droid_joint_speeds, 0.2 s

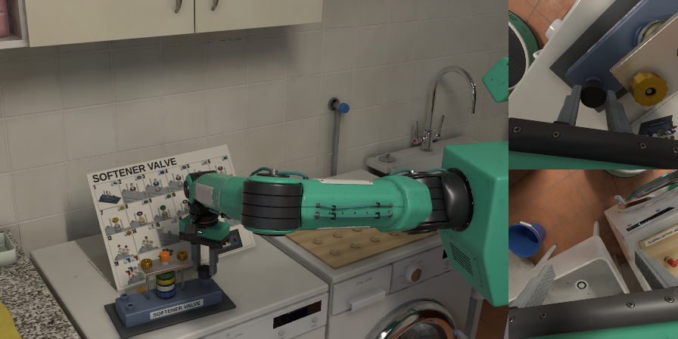R joints 81 66 -61 121 98 -110 56, 460 -332 216, 0 0 -100, 0 100 0, 110. L joints 57 117 -74 111 -80 72 135, 287 667 92, 1 -1 -100, 64 77 0, 32. Torso joints 605. Base. Camera -1029 911 869, 90 -25 -37, -26 -97 2

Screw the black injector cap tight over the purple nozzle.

[0.00, 0.00, 0.00, 0.00, 0.00, 0.00, 0.00, 0.00, 0.05, 0.00, -0.03, 0.00, -0.03, 0.02, -2.07, 0.81, 0.000, 0.000, 0.000, 0.00]
